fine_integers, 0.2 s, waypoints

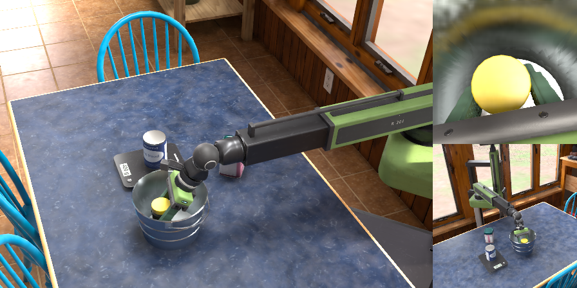R 691 611 806, 45 31 -84, 57 -82 0, 54. Camera 102 1611 2036, 30 -71 -64, -92 -40 3
69078,61146,80569,-27325,-8568,-8049,5436

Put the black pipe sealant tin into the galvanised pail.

69093,61173,80112,-27290,-8559,-8117,4438
